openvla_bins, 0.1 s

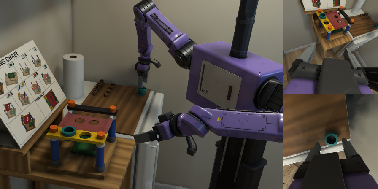R 4 -67 1966, -8 89 44, 32 -40 86, 74. L 23 123 1108, -65 23 72, 67 -28 69, 94. Base. Camera 1735, 7 -90 -44

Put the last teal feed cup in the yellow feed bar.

128 133 130 128 128 128 199 128 128 128 128 128 128 255 128 128 128
